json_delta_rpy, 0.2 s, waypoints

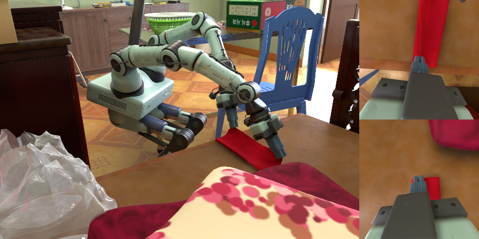R 630 -401 64, 54 -17 -83, -49 -86 -14, 2. L 436 -221 65, 29 -32 -90, -64 -77 7, 2. Camera 680 -1348 574, -36 85 -39, 93 38 -3

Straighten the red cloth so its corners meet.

{"right": {"position": {"x": 0.3, "y": 0.0, "z": 0.4}, "rotation": {"roll": 0.0, "pitch": -0.1, "yaw": -0.1}, "grip": 0.00}, "left": {"position": {"x": 0.0, "y": -0.1, "z": 0.3}, "rotation": {"roll": 0.0, "pitch": -0.1, "yaw": 0.0}, "grip": 0.00}}
